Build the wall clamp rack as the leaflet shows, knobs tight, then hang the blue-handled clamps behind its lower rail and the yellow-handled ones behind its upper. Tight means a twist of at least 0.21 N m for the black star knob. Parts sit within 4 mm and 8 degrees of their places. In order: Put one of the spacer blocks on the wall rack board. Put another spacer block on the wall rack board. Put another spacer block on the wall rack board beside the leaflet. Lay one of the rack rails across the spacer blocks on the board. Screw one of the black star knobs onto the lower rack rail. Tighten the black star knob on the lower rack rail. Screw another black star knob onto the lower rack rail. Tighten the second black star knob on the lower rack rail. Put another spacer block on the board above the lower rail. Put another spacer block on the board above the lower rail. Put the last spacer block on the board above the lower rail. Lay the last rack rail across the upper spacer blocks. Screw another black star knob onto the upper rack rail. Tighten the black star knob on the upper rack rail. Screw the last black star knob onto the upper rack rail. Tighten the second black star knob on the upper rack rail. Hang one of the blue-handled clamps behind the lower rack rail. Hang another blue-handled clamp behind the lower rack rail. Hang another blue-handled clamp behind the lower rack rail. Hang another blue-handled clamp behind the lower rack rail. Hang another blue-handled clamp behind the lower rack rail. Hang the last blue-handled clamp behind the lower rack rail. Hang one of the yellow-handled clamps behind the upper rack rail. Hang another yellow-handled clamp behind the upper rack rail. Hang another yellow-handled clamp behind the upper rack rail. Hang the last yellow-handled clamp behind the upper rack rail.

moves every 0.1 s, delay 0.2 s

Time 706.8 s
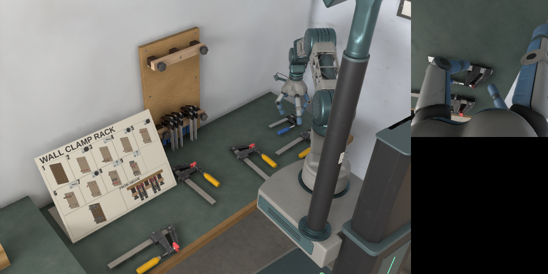C538 R597771644501600492600500507064t500458658i624500638m500542657r376500638e598663591

R500506500
R500505500
R500505500
R500505500
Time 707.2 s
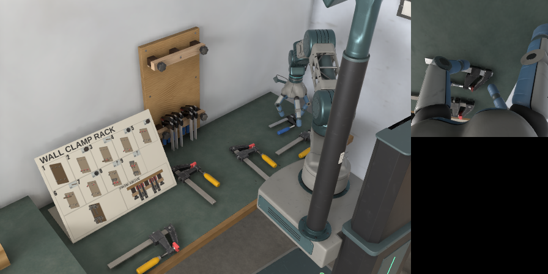C538 R597773644501600492600500507064t500458658i624500638m500542657r376500638e598664592

R500504500
R500503500
R500502500
R500502500
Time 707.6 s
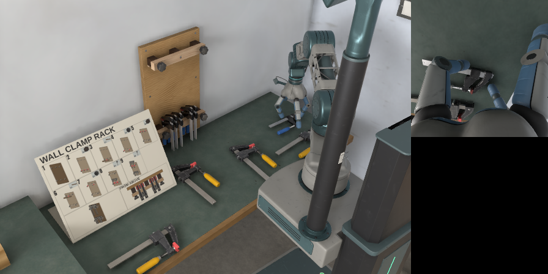C538 R597775644501600492600500507064t500458658i624500638m500542657r376500638e598665592

hold
R499501500
R499501500
R500502500
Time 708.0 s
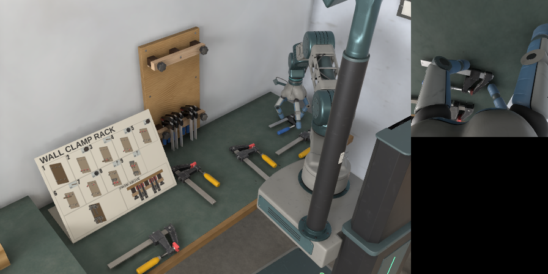C538 R597776644501600492600500507064t500458658i624500638m500542657r376500638e598666592

hold
R500500500
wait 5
Rt500504500m500497500
R501500500t500505500m500495500
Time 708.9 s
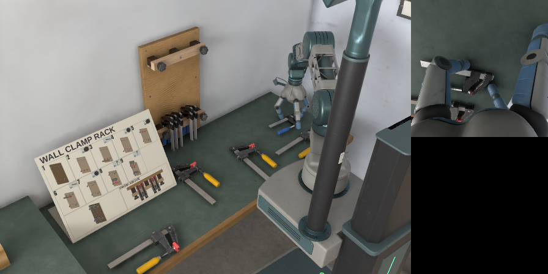C538 R597776644501600492600500507064t500459658i624500638m500542657r376500638e598666592

R501500499t500505500
Rt500505500m500495500
Rt500505500m500495500
Rt500505500m500501500
Rt500506498i499500501m500490497r501500502
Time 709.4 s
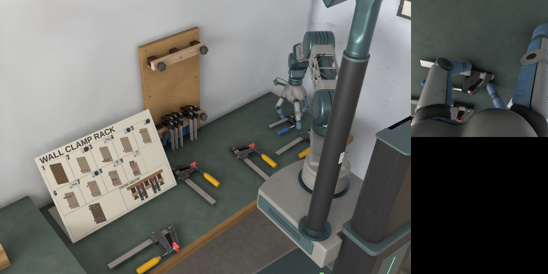C538 R597776644501600492600500507053t500465658i624500638m500537658r376500638e598666592

Rt500514494i496500503m500477491r504500504
Rt500521490i493500506m500465483r507500506
Ri493500506m500466484r507500506
Rt500520491i493500505m500466483r507500505
Ri493500505r507500505
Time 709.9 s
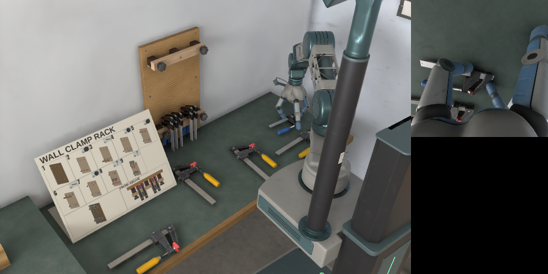C538 R597776644501600492600500507048t500468656i618500643m500535657r382500643e598666592

Ri493500505r507500505
Ri493500505r507500505
Ri493500505r507500505
Ri493500504r507500504
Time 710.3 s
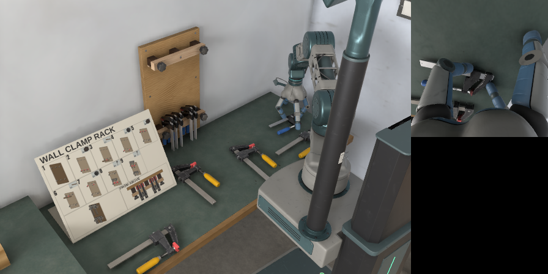C538 R597776644501600492600500507048t500468656i610500649m500535657r390500649e598666592

hold
R500500500
Ri495500503r505500502
Ri494500503r505500503
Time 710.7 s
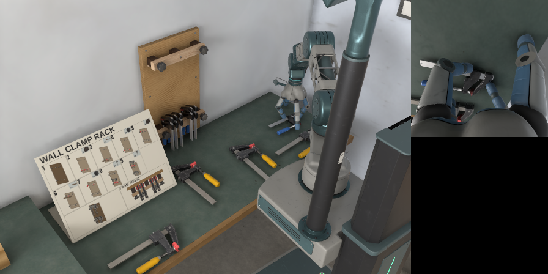C538 R597776644501600493600500507048t500468656i605500652m500535657r396500653e598666592

R500498500500499500500r505500503
R500497499
R500495499
R500493500t500519492i497500501
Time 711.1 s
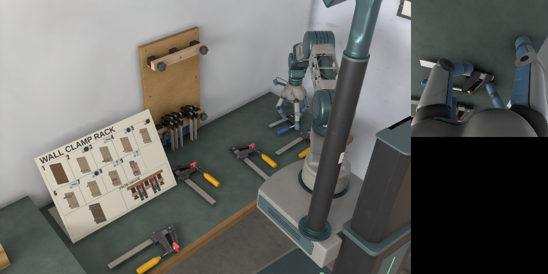C538 R597775644501600493600500508048t500468656i600500655m500535657r402500656e598665592

R500490500
R500489500
R500488500
R500489500
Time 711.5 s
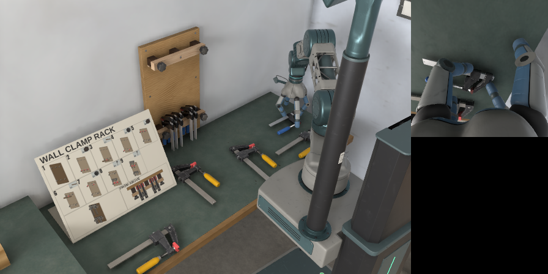C538 R597771644501600493600500508048t500468656i597500656m500535657r402500656e598663591

R500489500
R500490500
R500491500
R500492500
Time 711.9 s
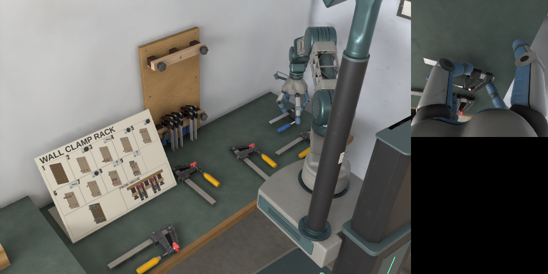C538 R597768644501600493600499508048t500468656i597500656m500535657r402500656e598660590

R500493500
hold
R500498500
hold
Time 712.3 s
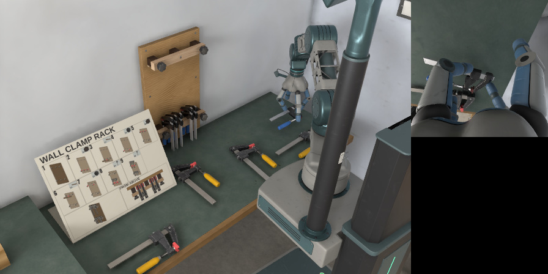C538 R597765644501600493600499508048t500468656i597500656m500535657r402500656e598659589

hold
hold
Rt500518493i513500493m500465483r495500497
Rr506500502
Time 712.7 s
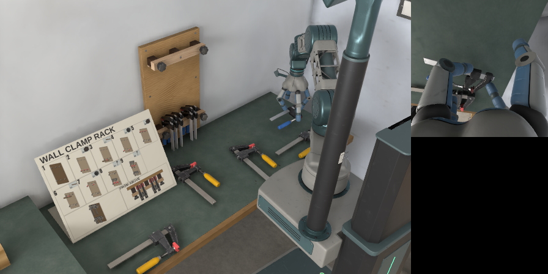C538 R597765644501600493600499508048t500468656i597500656m500535657r402500656e598659589

Ri513500493r513500505
Ri512500492m500466483
Ri510500493r514500505
Ri508500494r514500504
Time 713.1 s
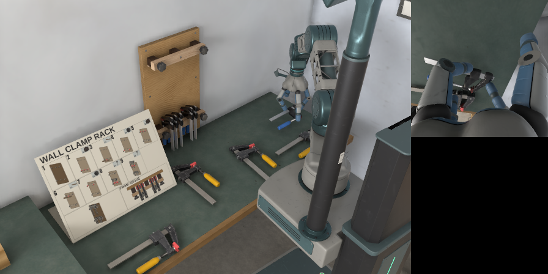C538 R597765644501600493600499508048t500467657i614500647m500535657r412500660e598659589

Ri507500494r514500504
Ri505500495r514500503
Ri504500496m500467484r514500502
hold
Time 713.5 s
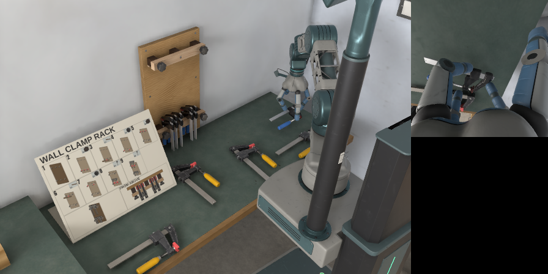C538 R597765644501600493600499508048t500467657i621500641m500535657r426500664e598659589

hold
Rr496500498
Rr514500501
Rr514500501
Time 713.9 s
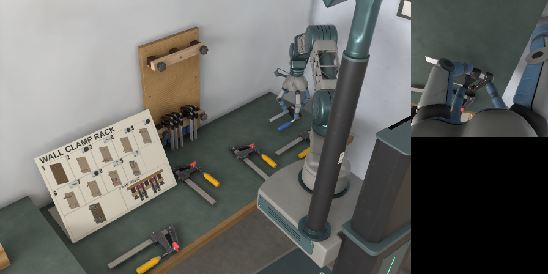C538 R597765644501600493600499508048t500467657i623500639m500535657r435500665e598659589

Rr514500501
Rr514500500
Rr514500499
Rr514500499
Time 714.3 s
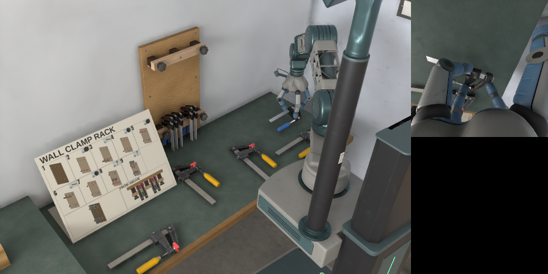C538 R597765644501600493600499508048t500467657i623500638m500535657r448500665e598659589

hold
hold
Rr508500498
Rr510500498
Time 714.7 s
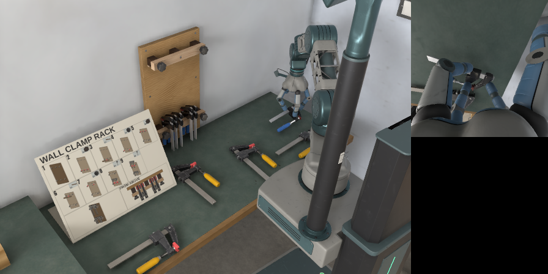C538 R597765644501600493600499508048t500467657i623500638m500535657r459500665e598659589

Rr508500498
Rr503500500
Rr499500500
Rm501467484r497500501
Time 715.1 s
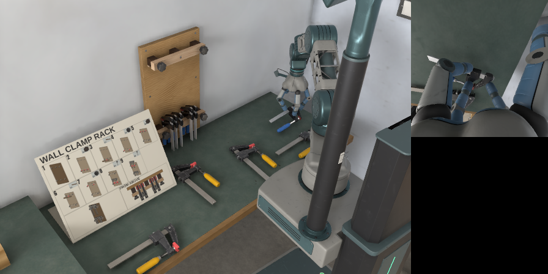C538 R597765644501600493600499508048t500467657i623500638m500535657r464500664e598659589

hold
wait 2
Rr501500499
hold
hold
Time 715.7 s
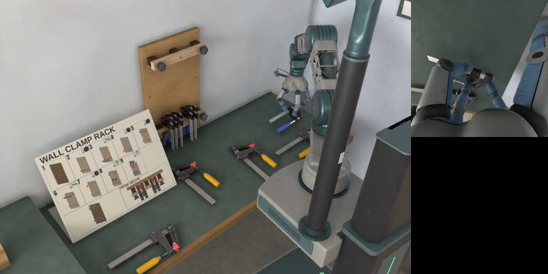C538 R597765644501600493600499508048t500467657i623500638m500535657r462500664e598659589

hold
Rr501500499
hold
hold
hold
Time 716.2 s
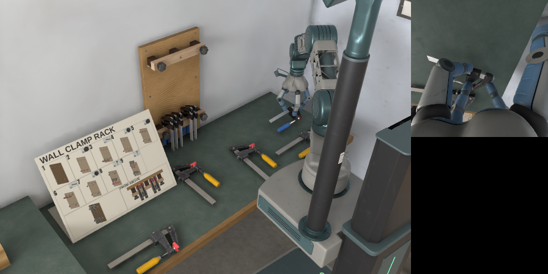C538 R597765644501600493600499508048t500467657i623500638m500535657r462500663e598659589

hold
Rr513500497
hold
Rr511500497
Rr501500500
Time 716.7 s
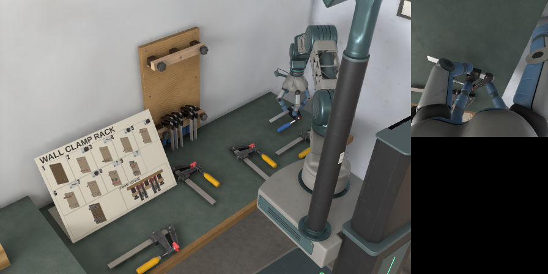C538 R597765644501600493600499508048t500467657i623500638m500535657r466500662e598659589

Rm501467484r496500501
Rm501467483r494500502
hold
hold
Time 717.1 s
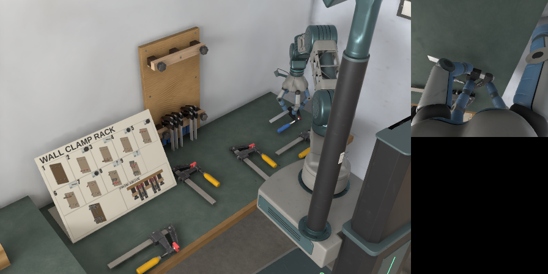C538 R597765644501600493600499508048t500467657i623500638m500535657r468500662e598659589

hold
R500490498501499501500
R499480497503496502500
R499468495505493503500
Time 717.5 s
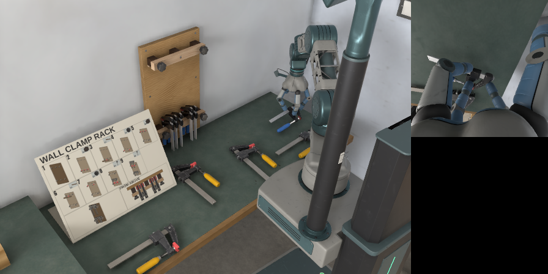C538 R597765644501600493600500508048t500467657i623500638m500535657r466500663e599657588

R498463494506491503500
R496468494507489504500
R493477494508488505500
R492483493509487506500
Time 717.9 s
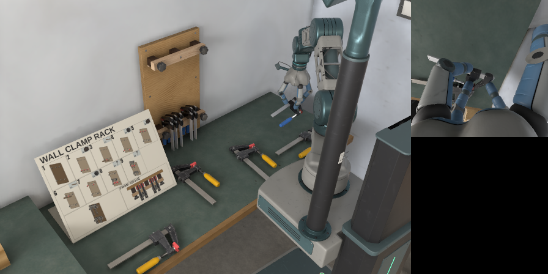C538 R596752642497600501598502519048t500467657i623500638m500535657r466500663e601646579

R490484492509487506500
R488485491509487505500
R486487490509487505500
R486489488509488505500
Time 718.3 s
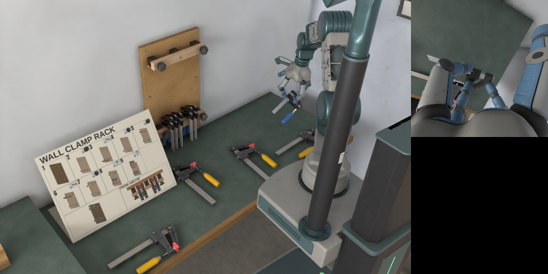C538 R592744639488598514592506538048t500467657i623500638m500535657r465500663e604638570

R485490487509487505500
R483491488509487506500
R482491488508487506500
R482491487508487505500e509494484
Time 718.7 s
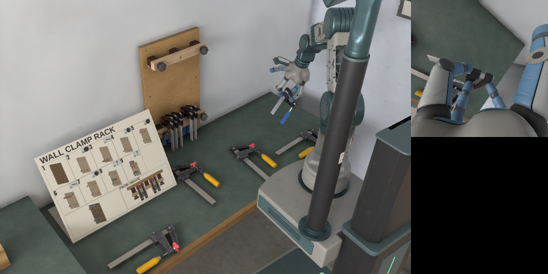C538 R584739634476594526581505558048t500467657i623500638m500534657r465500663e606633562

R482492485509487505500r502500500
R482493485509487505500r505500499
R482493486509487506500r507500498
R481493486509487506500
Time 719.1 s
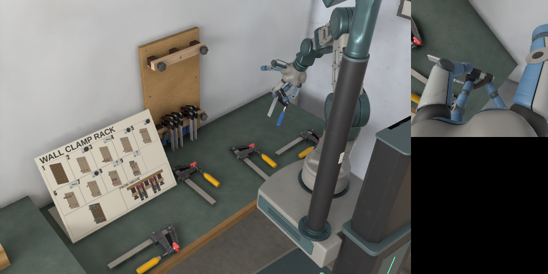C538 R577736629466588532570502571048t500467657i623500638m500534657r466500663e609630556

R483492486509488505500r503500499
R482492486509487505500r500500501
R483493487509487505500
R484492488509487505500
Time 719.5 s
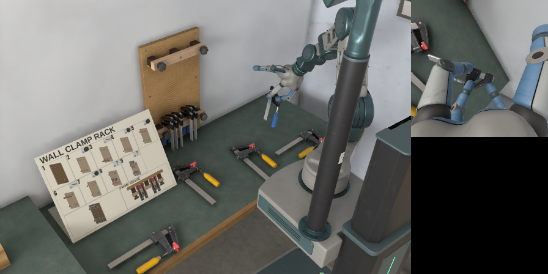C538 R567732623451579536554494584048t500467657i623500638m500534657r469500662e611629552

R484491489509487506500
R485491489509487506500
R486491489509487505500
R487491489509487505500
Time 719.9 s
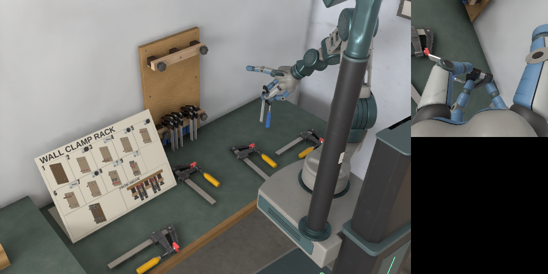C538 R560729618439570536537485592048t500467657i623500638m500534657r469500662e614630552

R486491489509487505500
R487491490509487506500
R486491490509487506500
R487491490509487505500
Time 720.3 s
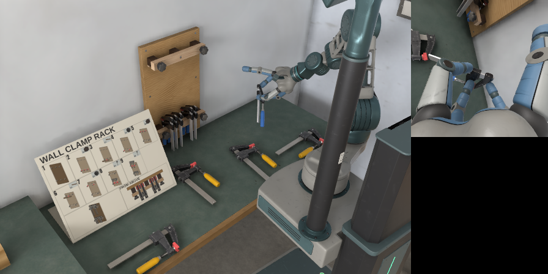C538 R554725613427560533521474594048t500467657i623500638m500534657r469500663e616632553

R487491490509487505500
R486491490509487505500
R486491490510487505500
R486491489510487506500
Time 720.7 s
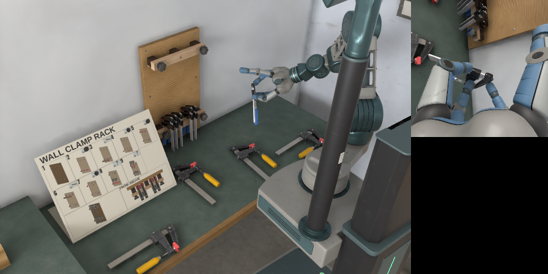C538 R548721610419552526507463593048t500467657i623500638m500534657r469500663e618634557

R486492489509487506500
R485492489509487505500
R484493489509487505500
R484493489509487505500
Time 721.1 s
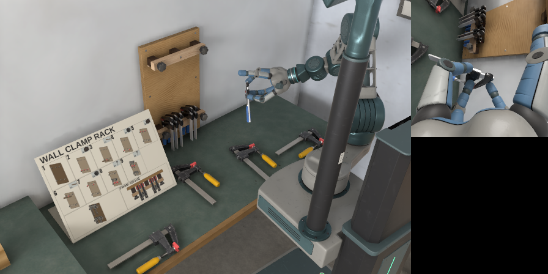C538 R541717604410541515491449585048t500467657i623500638m500534657r469500663e618638561

R484493489509487505500
R483493488509487505500
R482493488510487506500
R481493487510487506500
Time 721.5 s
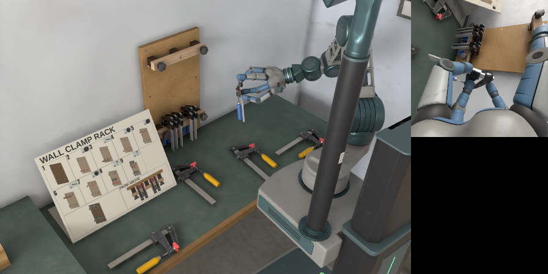C538 R535714600406534504481438576048t500467657i623500638m500534657r469500663e615642566

R479493486509487505500
R474492484509487505500
R471492484509488505500
R471493484509488505500
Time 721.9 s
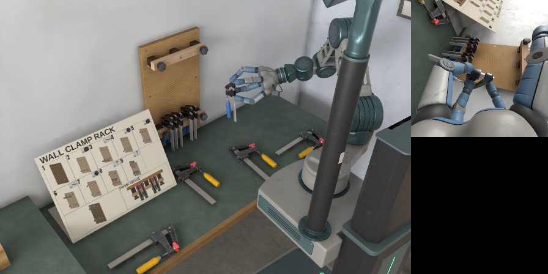C538 R524711593404527488471425560048t500467657i623500638m500534657r469500663e610645570

R474494487509488505500e482510506
R484496493506492504500
hold
hold
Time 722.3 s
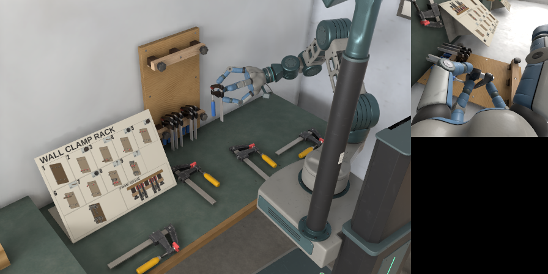C538 R514709587406523476468417545048t500467657i623500638m500534657r469500663e602648573

hold
R490500505502498501500
R479499512503496502500
R473501523502497501500
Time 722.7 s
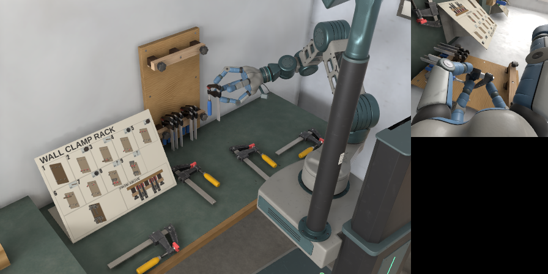C538 R514708587406523476468416545048t500467657i623500638m500534657r469500663e601649574

R474501529
R479500527
R485500520
R492500510
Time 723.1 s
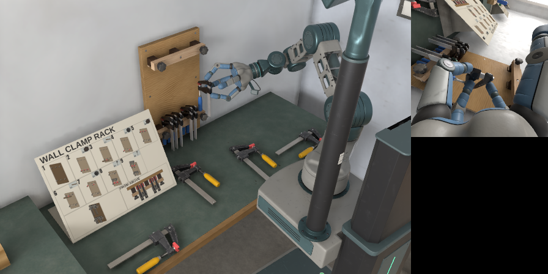C538 R503709597407522472467415541048t500467657i623500638m500534657r469500663e593656582

R498500503
hold
hold
R499499500
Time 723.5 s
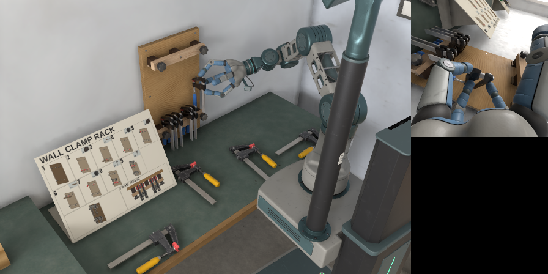C538 R500709601406522473468415541048t500467657i623500638m500534657r469500663e591657583

R497500499501500501500
R495500499
R494501500
R494501500
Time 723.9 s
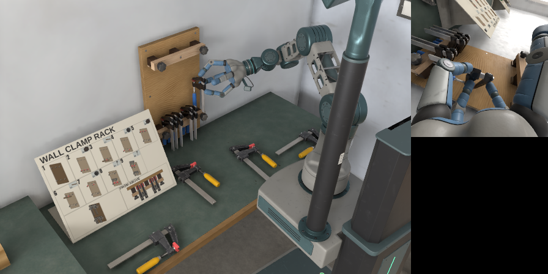C538 R499709601406522473468414541048t500467657i623500638m500534657r469500663e590657583

R495501500
R496501499
R497503499500499501500
R498505499
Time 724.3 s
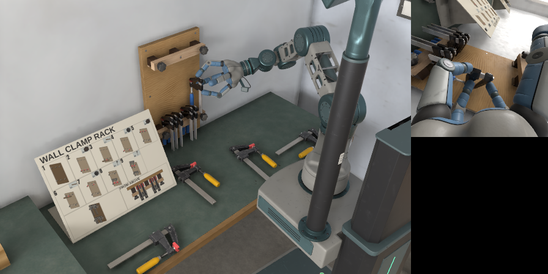C538 R497709601406522473468414541048t500467657i623500638m500534657r469500663e589658583

R500506500500500500500
R500505500
R500505500
R500505500
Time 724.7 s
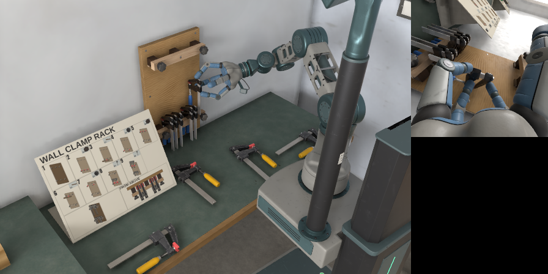C538 R496711601406521472468414541048t500467657i623500638m500534657r469500663e588660584

R501505500
R501505500
R500505500
R499505500
